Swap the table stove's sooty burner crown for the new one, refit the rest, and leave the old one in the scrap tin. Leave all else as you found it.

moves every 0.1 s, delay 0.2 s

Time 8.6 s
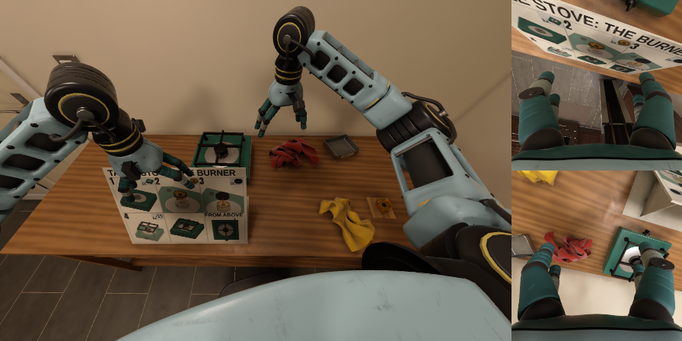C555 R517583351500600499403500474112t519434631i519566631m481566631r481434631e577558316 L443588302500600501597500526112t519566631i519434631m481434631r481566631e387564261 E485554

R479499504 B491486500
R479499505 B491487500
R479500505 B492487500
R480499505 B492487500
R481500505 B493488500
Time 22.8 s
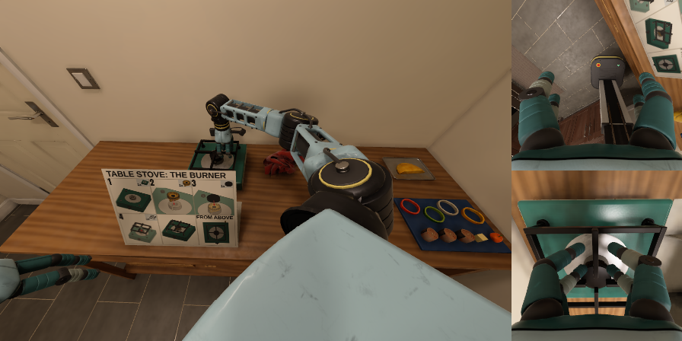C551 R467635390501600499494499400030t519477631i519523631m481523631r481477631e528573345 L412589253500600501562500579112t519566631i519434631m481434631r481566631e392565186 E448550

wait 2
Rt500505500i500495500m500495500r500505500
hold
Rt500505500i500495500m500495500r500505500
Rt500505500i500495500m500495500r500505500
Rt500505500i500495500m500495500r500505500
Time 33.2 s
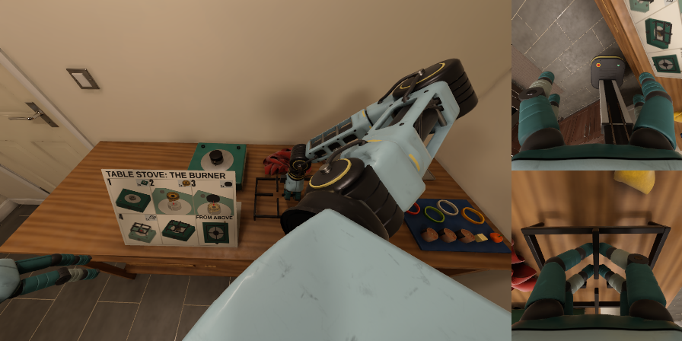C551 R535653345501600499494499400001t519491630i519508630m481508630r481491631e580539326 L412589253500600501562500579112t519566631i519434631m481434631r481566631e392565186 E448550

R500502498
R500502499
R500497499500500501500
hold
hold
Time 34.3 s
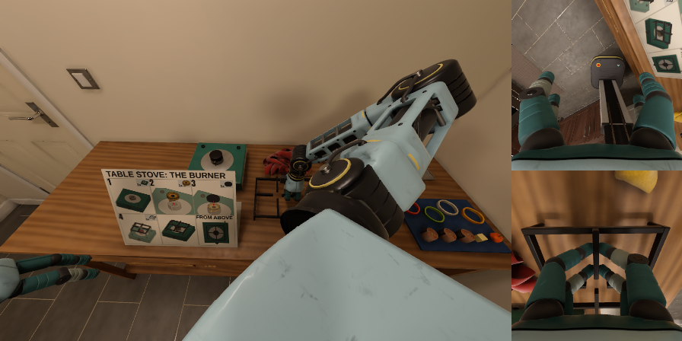C551 R535654345500600499494499400001t519491630i519508630m481508630r481491631e580539327 L412589253500600501562500579112t519566631i519434631m481434631r481566631e392565186 E448550

Rt500497500i500503500m500503500r500497500
R500501499t500496500i500504500m500505500r500496500
Rt500488500i500514500m500514500r500488500
Rt500488500
Rt500493500i500509500m500509500r500492500
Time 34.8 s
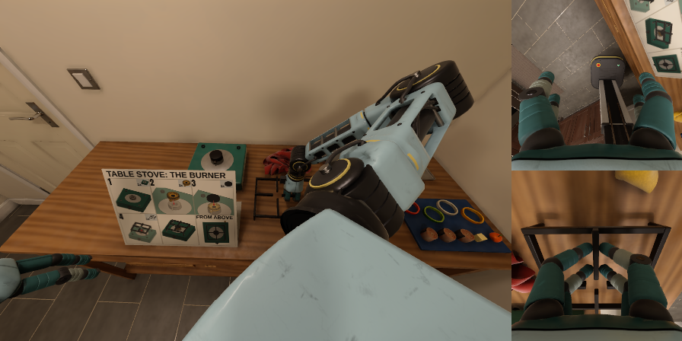C551 R535654345500600500495500400014t519484631i519514631m481514631r481484631e580540327 L412589253500600501562500579112t519566631i519434631m481434631r481566631e392565187 E448550

Rr500497500
hold
hold
R500494499t500489500i500512500m500511500r500489500
R500487499t500482500i500518500m500518500r500482500
R499477498
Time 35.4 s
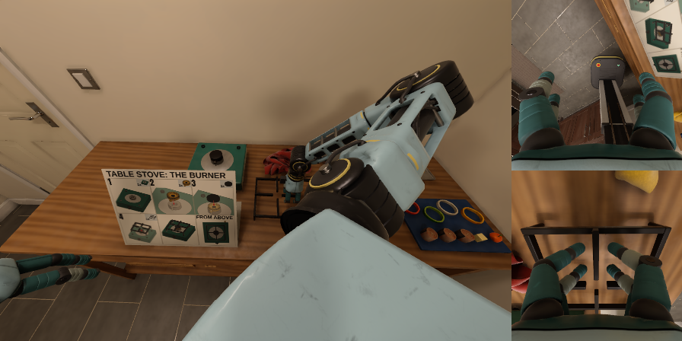C551 R535654345500600500495500400031t519476631i519523631m481524631r481477631e580540327 L412589253500600501562500579112t519566631i519434631m481434631r481566631e392565187 E448550

R498469499t500492500
R493464504
R487463512
R479467522
R472473529
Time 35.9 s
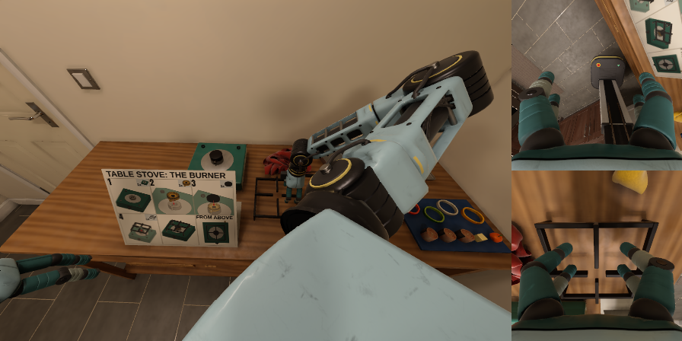C550 R534644346500600500494500400065t519459631i519540631m481540631r481460631e582534323 L412589253500600501562500579112t519566631i519434631m481434631r481566631e392565187 E448550

R468478535
R465481538
R464482538
R463483538
R463482538
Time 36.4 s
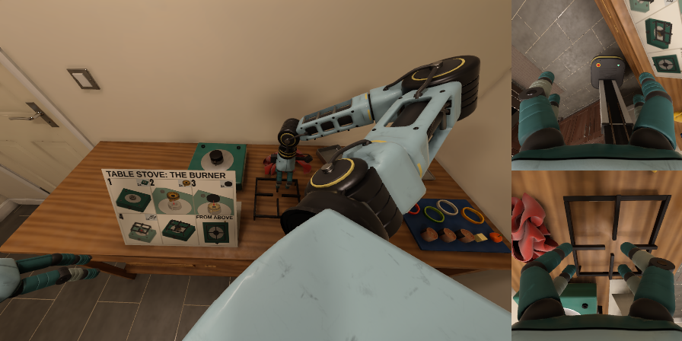C551 R525635357501600499495499400065t519459631i519540631m481541631r481459631e580538326 L412589254500600501562500579112t519566631i519434631m481434631r481566631e392565187 E448550

R462481537
R460483535
R457486531
R454491525
R450494519
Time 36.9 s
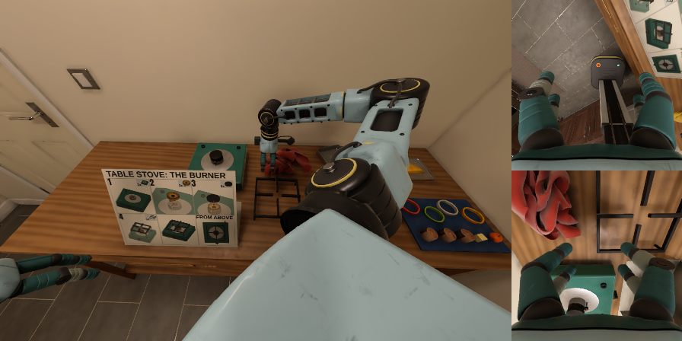C551 R508628373501600499495499400065t519459631i519540631m481541631r481459631e570552337 L412589253500600501562500579112t519566631i519434631m481434631r481566631e392565186 E448550

R448496516
R447496514e450529517
R446497513e448523514
R446497512
R445497512501500500500
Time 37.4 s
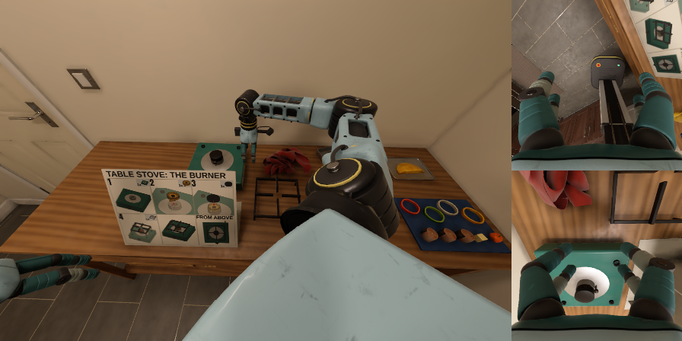C551 R489626381501600499494499400065t519459631i519540631m481541631r481459631e553565344 L412589253500600501562500579112t519566631i519434631m481434631r481566631e392565186 E448550

R446498512
R447499513
R449500513
R454505511
R460510510
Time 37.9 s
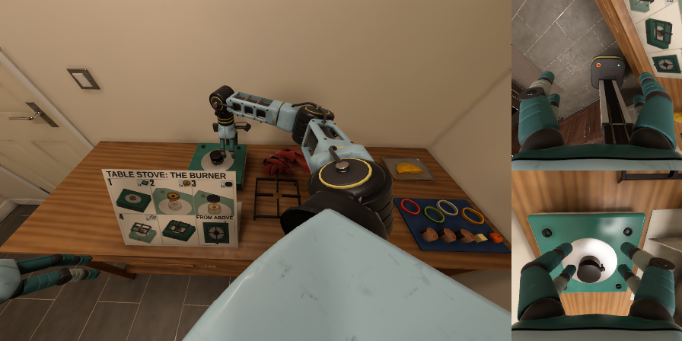C551 R468626387501600498494498400065t519459631i519540631m481541631r481459631e530570346 L412589253500600501562500579112t519566631i519434631m481434631r481566631e392565186 E448550

R470513508
R480513506
R489509503
hold
hold
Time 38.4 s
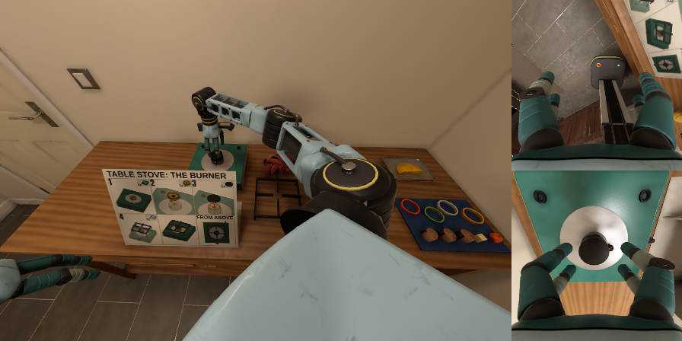C551 R455629390501600498494498400065t519459631i519540631m481541631r481459631e516570344 L412589253500600501562500579112t519566631i519434631m481434631r481566631e393565186 E448550

hold
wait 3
R501500499
R502500499
hold
hold
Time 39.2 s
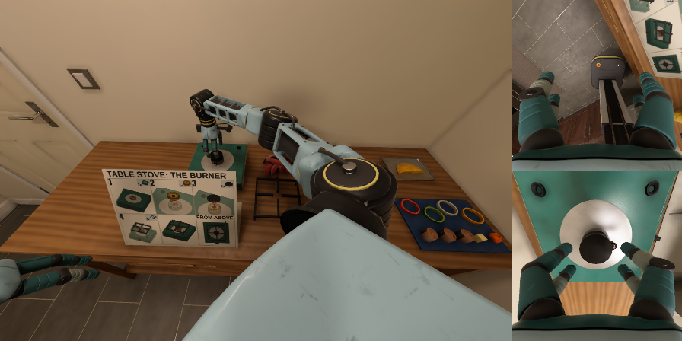C551 R454631391501600499494499400065t519459631i519540631m481541631r481459631e514571343 L412589253500600501562500579112t519566631i519434631m481434631r481566631e393565186 E448550

hold
R501500498
R501502499
R501504499
R501507499
R500509498
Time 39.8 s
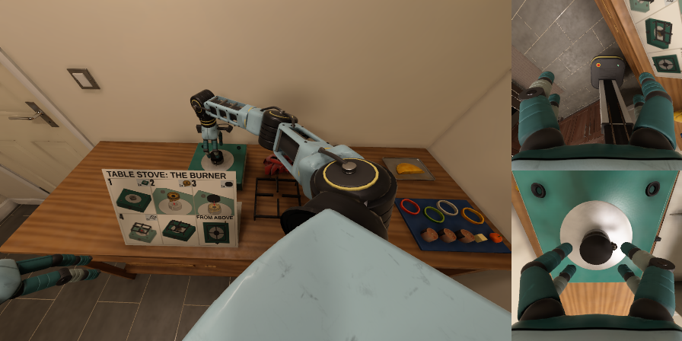C551 R454631391501600499494499400065t519459631i519540631m481541631r481459631e514571343 L412589253500600501562500579112t519566631i519434631m481434631r481566631e392565186 E448550

R500511498
R500511498
R500511498
R501511498
R501510498
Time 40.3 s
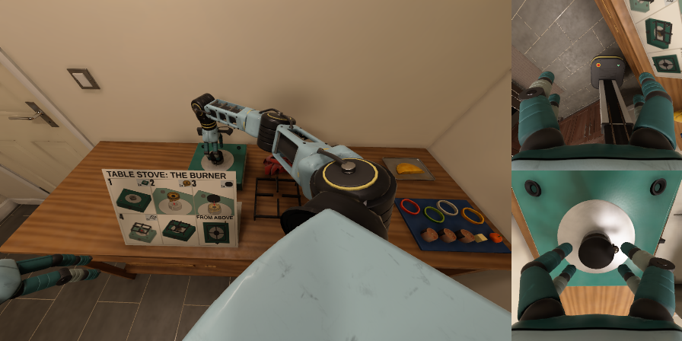C551 R454636391501600499494499400065t519459631i519540631m481541631r481459631e513572342 L412589253500600501562500579112t519566631i519434631m481434631r481566631e393565186 E448550

R501508498
R500505498
hold
R501501498
hold
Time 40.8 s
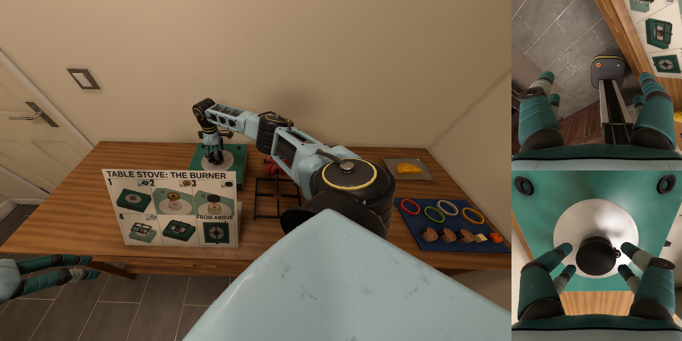C551 R454639391501600499494499400065t519459631i519540631m481541631r481459631e512573342 L412589253500600501562500579112t519566631i519434631m481434631r481566631e392565186 E448550

hold
hold
R500498498t500512500i500488500m500488500r500512500
R499497498
R499496498t500511500i500489500m500488500r500512500
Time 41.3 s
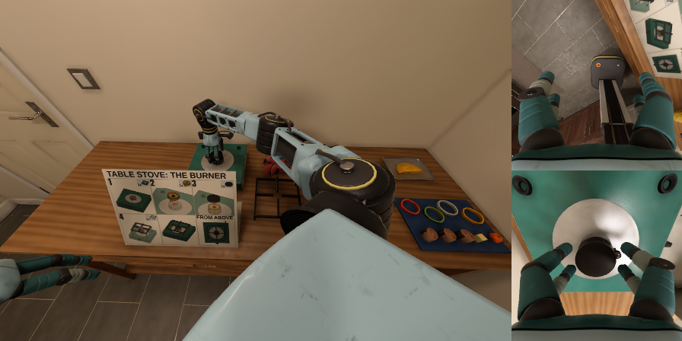C551 R454640391501600499494499400064t519460631i519540631m481541631r481460631e512573342 L412589253500600501562500579112t519566631i519434631m481434631r481566631e392565186 E448550

R500497499t500502500i500496500m500496500r500504500
Rt500504499i500493499m500493499r500507499
Rt500505499i500490498m500490498r500509498
R501498498
Rt500505499
Ri500492498
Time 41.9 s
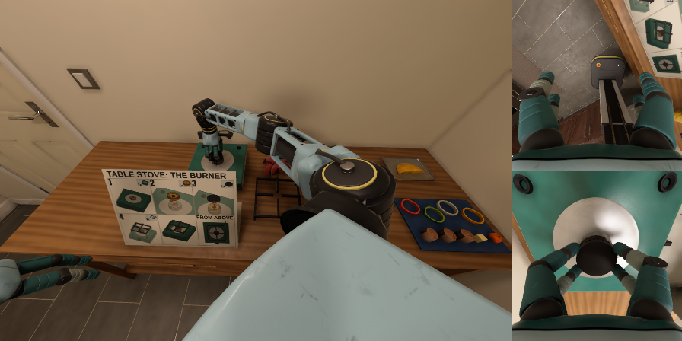C551 R454639391501600499494499400043t519470631i519530631m481530631r481470631e512573342 L412589253500600501562500579112t519566631i519434631m481434631r481566631e393565186 E448550

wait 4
R501498498
hold
hold
R501497498
R501496498
R501494498
R501493499
R500491498
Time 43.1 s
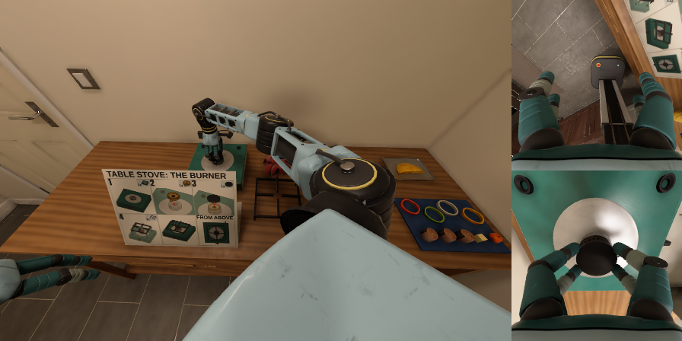C551 R454638391501600499494499400043t519470631i519530631m481530631r481470631e512573342 L412589253500600501562500579112t519566631i519434631m481434631r481566631e393565186 E448550

R500491498
R500492498
R501494499
hold
hold
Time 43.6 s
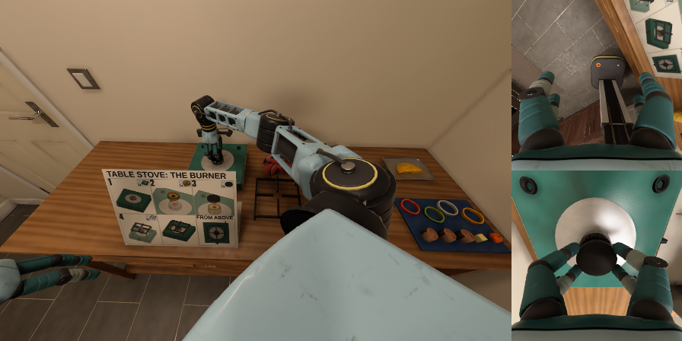C551 R453636391501600499494499400043t519470631i519530631m481530631r481470631e513572342 L412589253500600501562500579112t519566631i519434631m481434631r481566631e393565186 E448550

R501498498
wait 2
R502494498
R504489498500501500500
R509484496500503500500
R517483494500506500500
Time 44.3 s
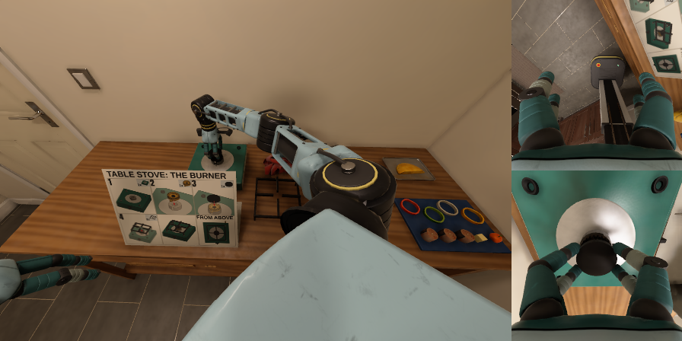C551 R454635391501600499494499400043t519470631i519530631m481530631r481470631e513572343 L412589253500600501562500579112t519566631i519434631m481434631r481566631e393565186 E448550

R530487491500510500500
R542491488500514500500
R551494486500517500500
R556495484500519500500
R557496484499520500500
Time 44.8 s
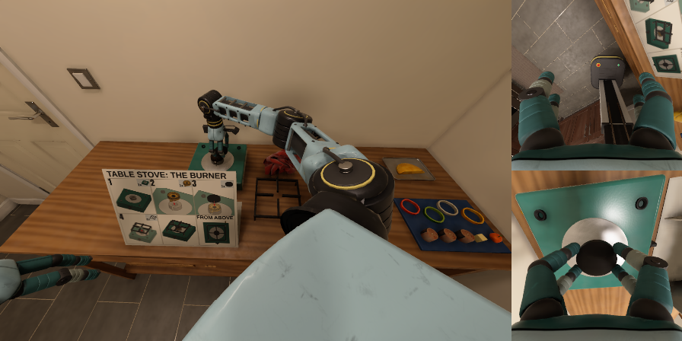C551 R465630388500600500481500402043t519470631i519530631m481530631r481470631e529571345 L412589253500600501562500579112t519566631i519434631m481434631r481566631e393565186 E448550

R556496483499520500500
R556497484499520500500
R556497484499519499500
R556497485499520499500
R556497485499520500500
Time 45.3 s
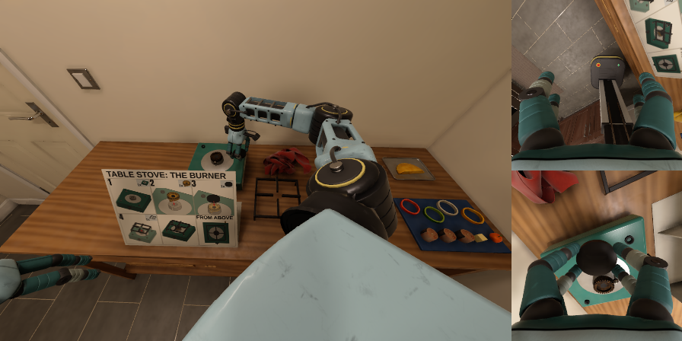C551 R486629382500600500456500410043t519470631i519530631m481530631r481470631e552566344 L412589253500600501562500579112t519566631i519434631m481434631r481566631e392565186 E448550

R556498486499520500500
R557499485499520500500
R556502485499520500500
R555505485499520500500
R554508485499520500500
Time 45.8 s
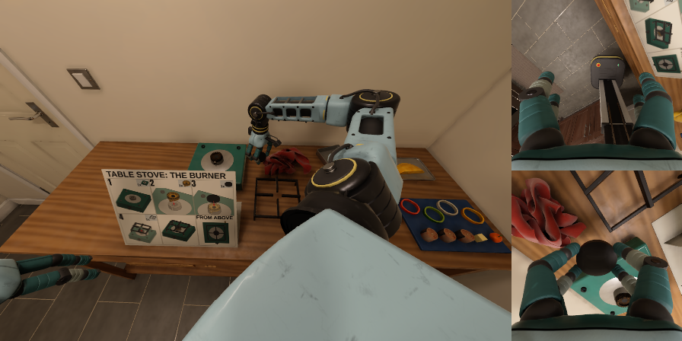C551 R505629378500600500436500423043t519470631i519530631m481530631r481470631e567556339 L412589253500600501562500579112t519566631i519434631m481434631r481566631e392565186 E448550

R553509485499520500500
R553510485500520499500e520473478
R553510486500520499500e517477479
R553511487500520500500e514478480
R554512487499520500500
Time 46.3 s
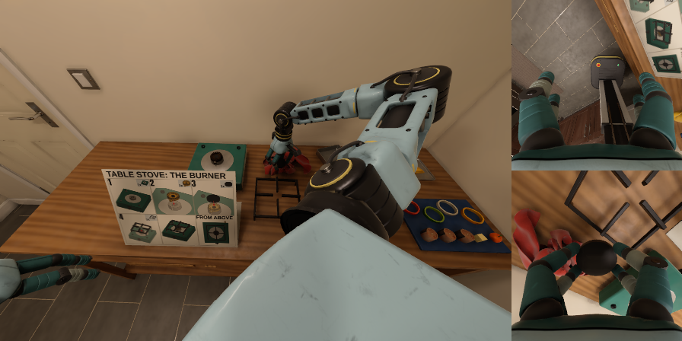C551 R528634372500600500416500446043t519470631i519530631m481530631r481470631e578540329 L412589253500600501562500579112t519566631i519434631m481434631r481566631e392565186 E448550

R554512487499520500500
R554512487500520500500
R554512487500520499500
R554513487500520499500
R553514487500520499500
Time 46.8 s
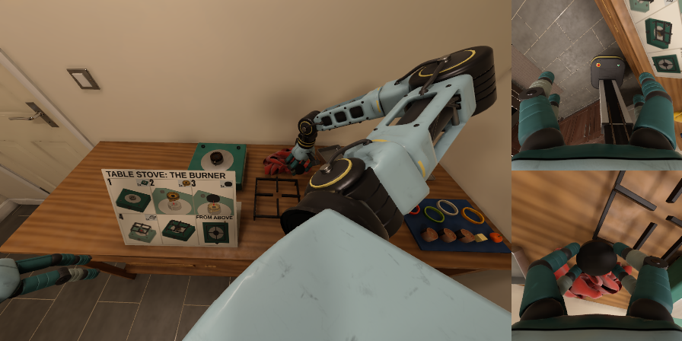C551 R549639367499600499405499470043t519470631i519530631m481530631r481470631e582532322 L412589253500600501562500579112t519566631i519434631m481434631r481566631e392565186 E448550

R550517488500519499500
R541525489500517500500
R530533492500515500500e501517507
R519539494501513500500
R510539496501510499500
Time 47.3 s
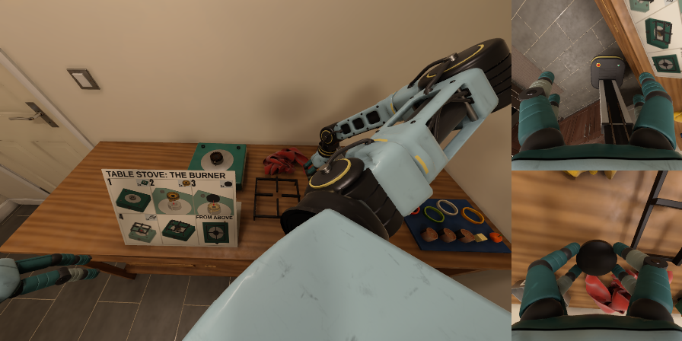C551 R565646364499600499400499493043t519470631i519530631m481530631r481470631e583531320 L412589253500600501562500579112t519566631i519434631m481434631r481566631e392565186 E448550

R505533496501508499500
R503524496500505499500
R501514497
hold
hold
